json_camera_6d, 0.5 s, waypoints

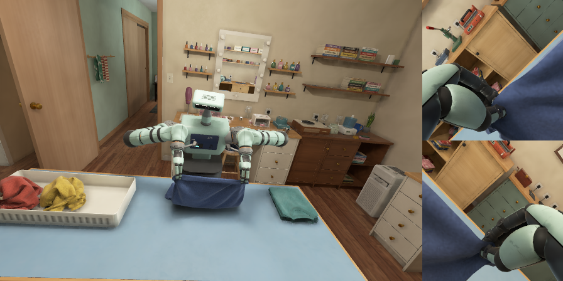R -143 157 823, -10 96 25, 9 25 -96, 0, tips 14 38 102, 19 48 105, 7 48 105. L 140 180 854, -10 96 25, -9 -26 96, 0, tips 15 -38 103, 18 -50 105, 4 -47 104. Base. Camera 1514, 11 -91 -41
{"right": {"position": [-0.143, 0.157, 0.823], "rotation": [0.991, 0.070, 0.114, 0.093, 0.254, -0.963], "gripper": 0.000, "thumb": [0.014, 0.038, 0.102], "index": [0.019, 0.048, 0.105], "middle": [0.007, 0.048, 0.105]}, "left": {"position": [0.140, 0.180, 0.854], "rotation": [-0.991, -0.070, -0.113, -0.092, -0.255, 0.962], "gripper": 0.000, "thumb": [0.015, -0.038, 0.103], "index": [0.018, -0.050, 0.105], "middle": [0.004, -0.047, 0.104]}, "base": [0.000, 0.000, 0.000]}

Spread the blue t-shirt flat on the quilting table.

{"right": {"position": [-0.144, 0.233, 0.793], "rotation": [0.991, 0.067, 0.114, 0.097, 0.219, -0.971], "gripper": 0.000, "thumb": [0.018, 0.070, 0.081], "index": [0.016, 0.024, 0.092], "middle": [0.004, 0.035, 0.098]}, "left": {"position": [0.139, 0.255, 0.824], "rotation": [-0.991, -0.074, -0.116, -0.097, -0.221, 0.971], "gripper": 0.000, "thumb": [0.018, -0.070, 0.080], "index": [0.016, -0.023, 0.091], "middle": [0.004, -0.036, 0.098]}, "base": [0.000, 0.000, 0.000]}
